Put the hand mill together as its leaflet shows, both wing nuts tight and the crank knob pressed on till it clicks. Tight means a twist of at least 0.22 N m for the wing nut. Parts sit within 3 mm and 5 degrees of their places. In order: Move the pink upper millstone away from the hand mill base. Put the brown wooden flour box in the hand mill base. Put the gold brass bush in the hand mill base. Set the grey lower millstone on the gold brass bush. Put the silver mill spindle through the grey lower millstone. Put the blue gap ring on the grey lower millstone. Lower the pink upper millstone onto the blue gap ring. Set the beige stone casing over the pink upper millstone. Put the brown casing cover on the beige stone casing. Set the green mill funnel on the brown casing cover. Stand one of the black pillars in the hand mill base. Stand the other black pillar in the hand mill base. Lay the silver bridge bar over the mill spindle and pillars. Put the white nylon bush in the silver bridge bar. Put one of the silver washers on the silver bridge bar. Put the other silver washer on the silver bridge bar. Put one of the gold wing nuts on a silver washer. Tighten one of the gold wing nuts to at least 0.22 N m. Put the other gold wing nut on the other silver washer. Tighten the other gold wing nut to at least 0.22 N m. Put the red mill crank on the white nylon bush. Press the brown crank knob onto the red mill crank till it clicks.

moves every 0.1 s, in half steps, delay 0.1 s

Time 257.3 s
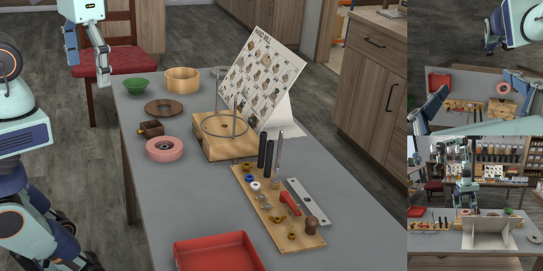C529 R440585467501600500439501579138e358507498

hold
R503502508
R508508517500502500500
R513520533500506500500
R517536548500508500496
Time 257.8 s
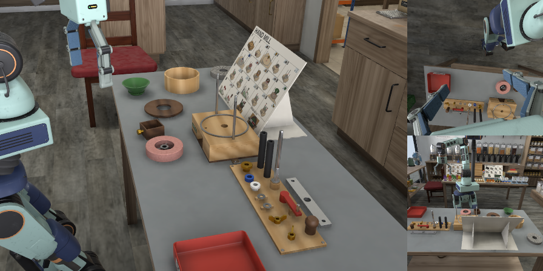C529 R441587469501600500440501580138e358506498

R522550560500508500500
R525562570500508500500
R530566573500510500500
R530566571500510498500
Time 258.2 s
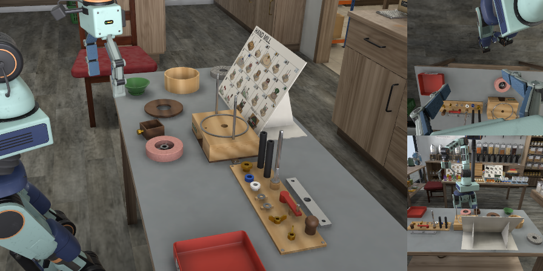C529 R446598483500600499445500584134e363505501

R530568571502510498500
R530570573502510498500
R530570573502510498500
R530570573502510498500
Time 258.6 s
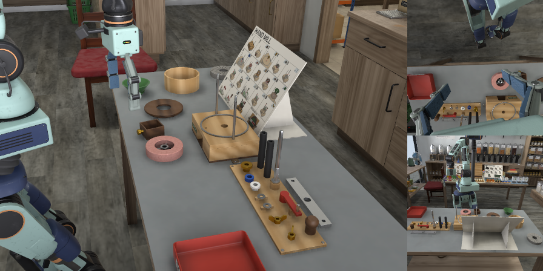C529 R452613499500600499452501588134e374504508

R530570573502510498500
R530568575502510498500
R528568575502510500500
R528570577500510500500
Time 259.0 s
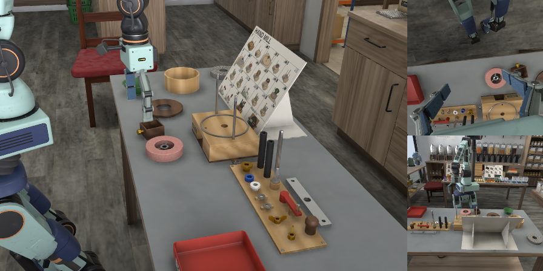C529 R459629515500600499459501591134e388506518

R530570573500510498500
R530572571502510498500
R529574567502510498500
R529574567502508498500
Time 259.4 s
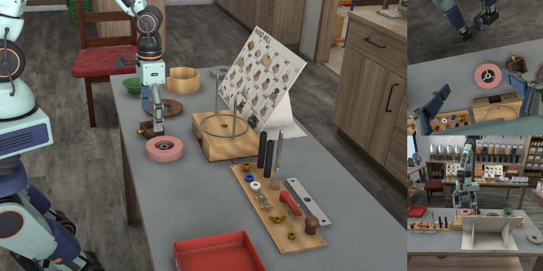C529 R464645531499600499467501594134e403512532

R525572562502508498500
R521568550502506498500
R513558533502504498500
R508544515
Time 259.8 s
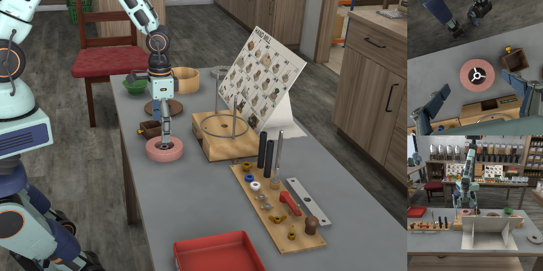C529 R469660543500600499472501596134e416521543

R504528504
R504516500
hold
R500502500
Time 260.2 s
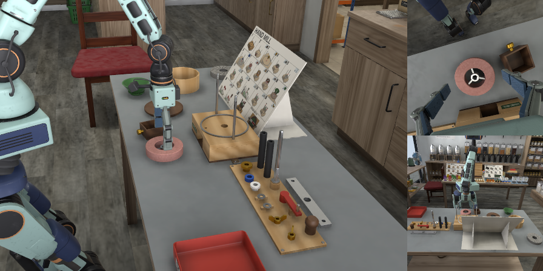C529 R470666544500600499473501596134e421525545

hold
hold
R500502500
R502514500
R502526502
